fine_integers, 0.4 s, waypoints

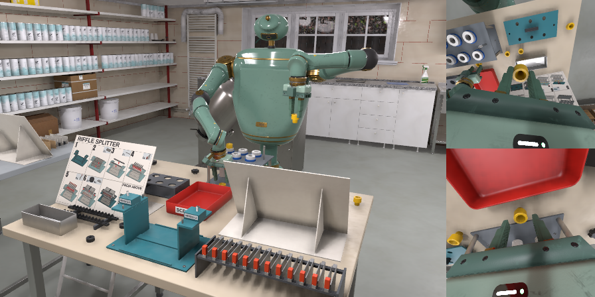R 459 -80 63, -21 1 -98, -5 -100 0, 48. L 391 224 374, 0 0 -100, 43 90 0, 30. Base. Camera 1939 570 663, -88 -38 -27, -40 92 1
45906,-7963,6293,-31149,754,3336,4756,39070,22450,37374,6893,30621,0,2992,0,0,0

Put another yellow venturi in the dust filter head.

45551,-7768,3288,-31260,628,3177,4756,39065,22453,37375,6880,30615,-7,2638,-1,2,0
